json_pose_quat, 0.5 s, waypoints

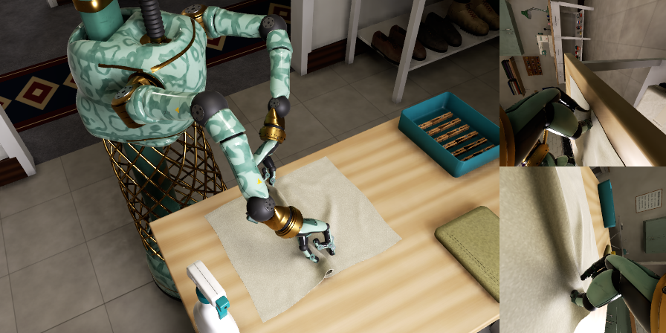R 534 -322 791, 36 -32 -87, 67 74 0, 12, tips 13 27 102, 11 66 106, 6 36 56. L 374 -167 790, 49 -47 -73, 68 73 -2, 0, tips 13 -35 102, 14 -47 104, 6 -37 53. Camera 590 -832 1626, -25 63 -73, 95 31 -6
{"right": {"position": [0.534, -0.322, 0.791], "rotation": [0.234, 0.350, 0.903, -0.089], "gripper": 0.012, "thumb": [0.013, 0.027, 0.102], "index": [0.011, 0.066, 0.106], "middle": [0.006, 0.036, 0.056]}, "left": {"position": [0.374, -0.167, 0.790], "rotation": [0.341, 0.336, 0.866, -0.142], "gripper": 0.000, "thumb": [0.013, -0.035, 0.102], "index": [0.014, -0.047, 0.104], "middle": [0.006, -0.037, 0.053]}}

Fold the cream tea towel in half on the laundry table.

{"right": {"position": [0.532, -0.325, 0.786], "rotation": [0.229, 0.349, 0.904, -0.096], "gripper": 0.000, "thumb": [0.014, 0.042, 0.100], "index": [0.015, 0.044, 0.101], "middle": [0.006, 0.036, 0.055]}, "left": {"position": [0.376, -0.167, 0.786], "rotation": [0.339, 0.337, 0.867, -0.139], "thumb": [0.014, -0.046, 0.098], "index": [0.016, -0.035, 0.099]}}
